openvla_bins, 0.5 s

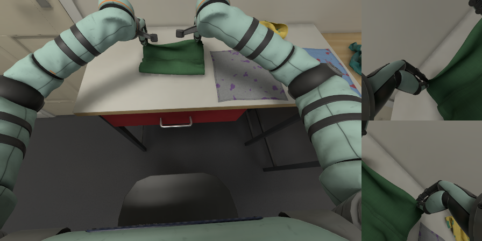R 60 -304 498, -1 20 98, 1 -98 20, 0, tips 12 40 102, 18 45 105, 2 44 104. L -137 -298 505, -1 20 98, -1 98 -20, 0, tips 15 -35 103, 18 -46 106, 3 -38 101. Base. Head -3 52. Camera 1243, 1 -41 -91

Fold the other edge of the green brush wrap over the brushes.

126 156 104 166 128 130 0 128 128 128 128 128 128 128 128 128 129 147 110 166 129 129 0 128 127 128 128 129 128 128 129 128 128 128 128 128 128
